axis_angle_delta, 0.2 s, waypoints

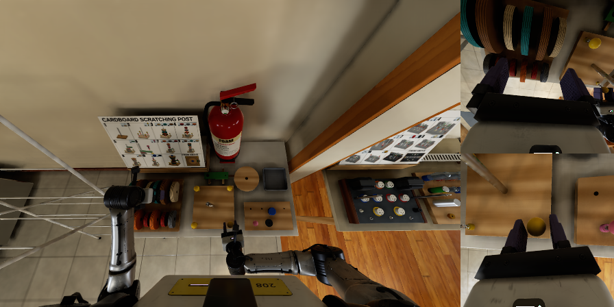R 156 -1 43, 72 14 -68, 17 -99 -2, 42. L 287 347 189, 14 1 -99, 1 -100 0, 94. Base. Head 0 69. Camera 216 0 872, 36 0 -93, 0 -100 0

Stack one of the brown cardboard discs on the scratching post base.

right position: -1.5 -0.5 2.0; rotation: -0.64 0.71 -0.29 0.7
left position: 0.0 0.0 0.1; rotation: 0.34 -0.94 -0.03 0.8
base: 0.0 0.0 0.0
head: 0.3 0.0
